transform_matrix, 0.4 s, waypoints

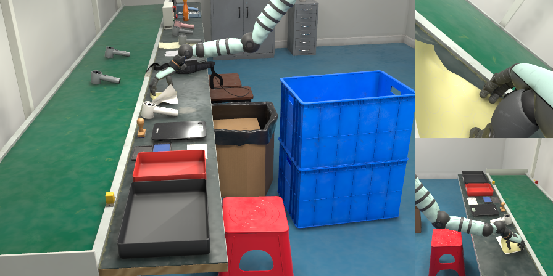R 649 -38 16, 8 7 -99, 98 15 9, 49, tips 15 26 123, 24 89 125, 5 91 126, -15 91 122, -35 79 110. Base. Camera 463 2209 792, -1 -91 -42, -100 3 -4
matrix: -0.157 0.984 0.082 0.649 0.986 0.152 0.069 -0.038 0.055 0.092 -0.994 0.016; gripper: 0.049; thumb: 0.015 0.026 0.123; index: 0.024 0.089 0.125; middle: 0.005 0.091 0.126; ring: -0.015 0.091 0.122; little: -0.035 0.079 0.110
base: 0.000 0.000 0.000

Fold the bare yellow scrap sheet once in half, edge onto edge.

matrix: -0.157 0.984 0.084 0.649 0.986 0.151 0.070 -0.038 0.056 0.094 -0.994 0.016; gripper: 0.055; thumb: 0.015 0.025 0.124; index: 0.024 0.092 0.125; middle: 0.005 0.100 0.125; ring: -0.015 0.097 0.122; little: -0.034 0.079 0.109
